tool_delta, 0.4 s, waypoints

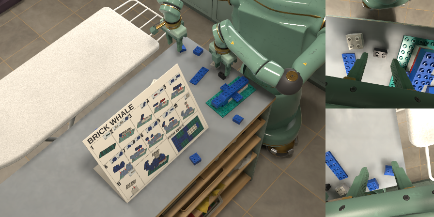R -53 1253 1141, 0 100 0, -66 1 75, 48. L 136 1283 1026, 1 100 0, 61 -1 -80, 48. Base. Camera 2179, -7 83 55, 100 8 0

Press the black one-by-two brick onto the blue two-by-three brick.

R499507506499500500500 L500501500500500500500 B500500500
